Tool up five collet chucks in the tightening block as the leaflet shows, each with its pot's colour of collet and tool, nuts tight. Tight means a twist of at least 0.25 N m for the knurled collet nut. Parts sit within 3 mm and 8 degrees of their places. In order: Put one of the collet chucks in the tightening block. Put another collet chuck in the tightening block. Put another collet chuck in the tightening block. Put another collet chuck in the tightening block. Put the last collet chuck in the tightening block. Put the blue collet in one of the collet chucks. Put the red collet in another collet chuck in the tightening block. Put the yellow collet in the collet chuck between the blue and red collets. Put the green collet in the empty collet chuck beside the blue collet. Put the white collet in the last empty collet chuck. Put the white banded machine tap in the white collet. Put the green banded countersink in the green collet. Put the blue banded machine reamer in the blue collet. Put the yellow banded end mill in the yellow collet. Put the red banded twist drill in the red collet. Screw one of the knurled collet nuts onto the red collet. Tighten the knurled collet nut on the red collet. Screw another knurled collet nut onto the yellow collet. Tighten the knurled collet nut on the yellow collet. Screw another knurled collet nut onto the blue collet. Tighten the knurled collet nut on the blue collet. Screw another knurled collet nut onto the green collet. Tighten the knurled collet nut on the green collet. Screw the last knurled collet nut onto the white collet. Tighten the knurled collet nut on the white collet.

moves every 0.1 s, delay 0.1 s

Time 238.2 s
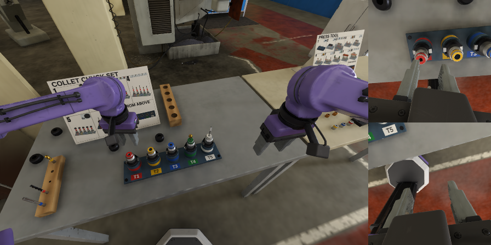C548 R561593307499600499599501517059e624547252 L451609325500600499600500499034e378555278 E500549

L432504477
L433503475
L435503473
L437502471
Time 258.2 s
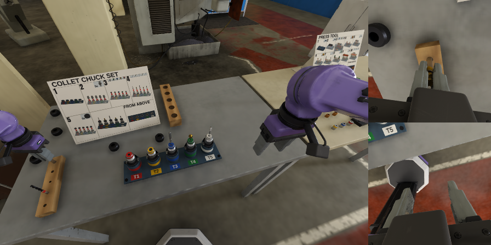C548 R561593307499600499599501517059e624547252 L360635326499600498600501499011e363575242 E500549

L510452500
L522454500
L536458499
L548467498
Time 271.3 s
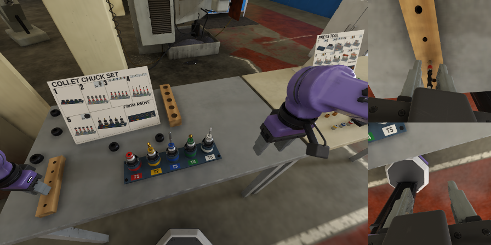C548 R561593307499600499599501517059e624547252 L371639295500600499600500497028e371595211 E500549

L500500500500500500469
hold
hold
hold
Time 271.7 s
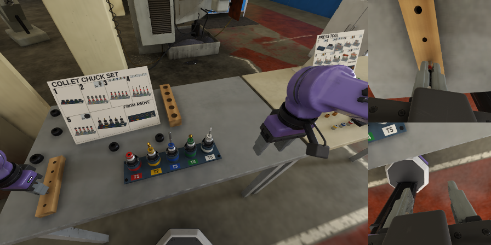C548 R561593307499600499599501517059e624547252 L371639295500600499600500497007e371595211 E500549

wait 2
L500496499
L500492499
L500485499
L500478500
L500469500e494490505
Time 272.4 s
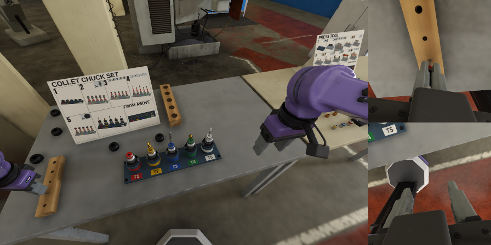C548 R561593307499600499599501517059e624547252 L371638295500600499600500497007e371594210 E500549

L501462501499500501500e493487507
L504455504
L510452508
L522456514
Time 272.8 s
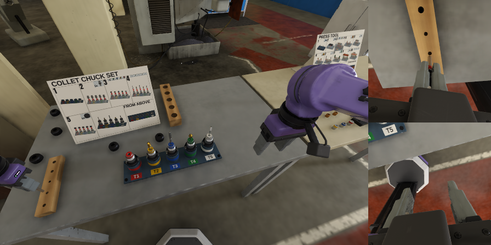C548 R561592307499600499599501517059e624546252 L371626295499600499600501498007e369590212 E500549

L535463520
L546471526
L552476529
L556480531
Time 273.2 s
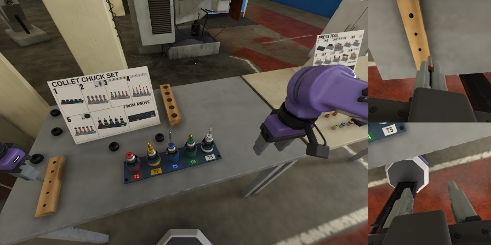C548 R561593307499600499599501517059e624546252 L379614300499600498600501498007e365582220 E500549

L557482530
L558485529
L559486527
L561488525
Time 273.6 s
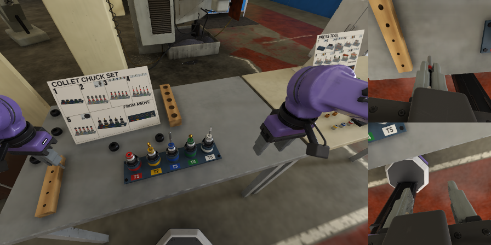C548 R561593307499600499599501517059e624546252 L397608309498600498600502498007e363575235 E500549

L562489522
L563492519
L562494516
L559497513
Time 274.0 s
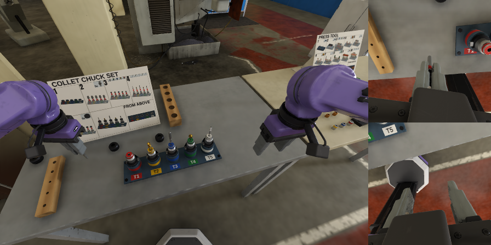C548 R561593307500600499599501517059e624546252 L416605316498600498600501498007e364568252 E500549

L554499511
L549501510e517488539
L543501509e517491535
L537504507
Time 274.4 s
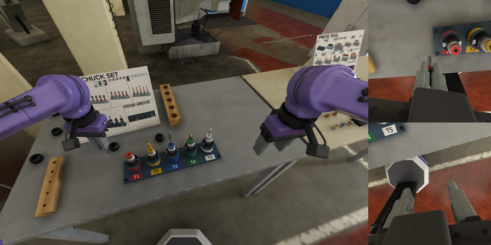C548 R561593307499600499599501517059e624546252 L433604319498600498600502497007e369563267 E500549

L531506506
L522511503
L513514502
L505514501
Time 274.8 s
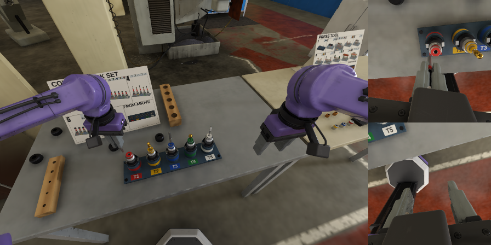C548 R561592307499600499599501517059e624546252 L444606321499600498600501498007e374561275 E500549

L501512500
hold
hold
hold
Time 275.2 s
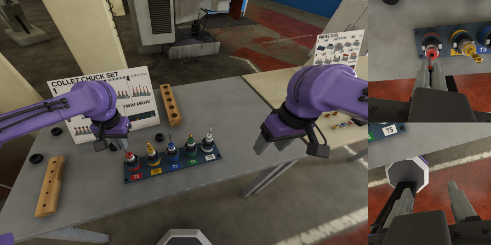C548 R561592307499600499599501517059e624546252 L445610321499600498600501498007e375562276 E500549

hold
L502501501
L503502501
L504503502
hold
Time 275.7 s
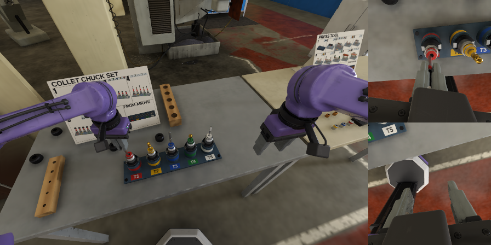C548 R561592307499600499599501517059e624546252 L446610321499600498600501498007e375562276 E500549

L502502501
hold
hold
hold
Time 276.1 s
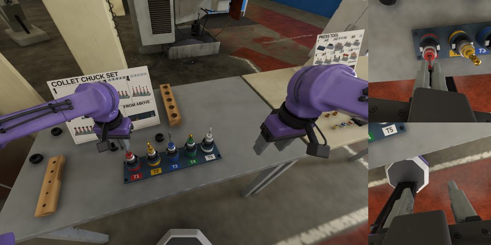C548 R561592307499600499599501517059e624546252 L446611322499600498600501498007e375562277 E500549

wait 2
L500500499
L500501499
L500502499
L500503500
L500505500
L500505500
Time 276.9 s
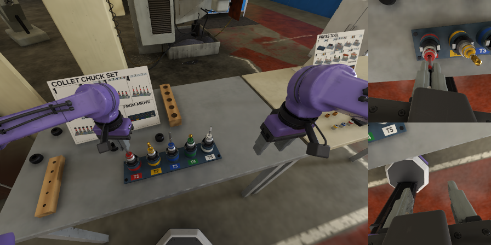C548 R561592307499600499599501517059e624546252 L446611322499600498600501498007e375562277 E500549

L500506500
L500506500
L500506500
L500506500
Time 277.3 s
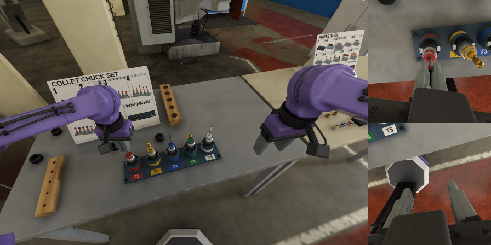C548 R561592307499600499599501517059e624546252 L446613322499600498600501498007e375563277 E500549

L500506500
L500506500
L500507500
L500507500
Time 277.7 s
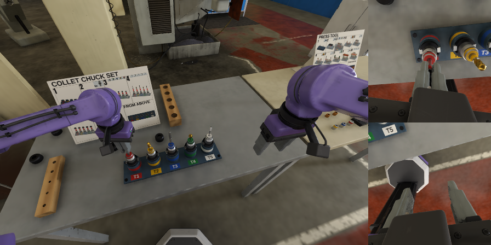C548 R561592307499600499599501517059e624546252 L446615322499600498600501498007e375563277 E500549

L500507500
L500507500
L500507500
L500507500
